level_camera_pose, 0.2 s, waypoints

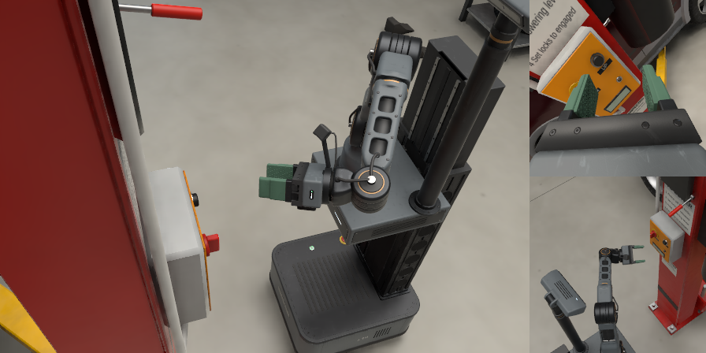R 37 719 611, -98 12 19, 22 45 87, 62. Camera 1148, 3 76 65, 100 -4 0
R509680403402512519522545587062

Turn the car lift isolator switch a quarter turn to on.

R508681398401507509511536593062
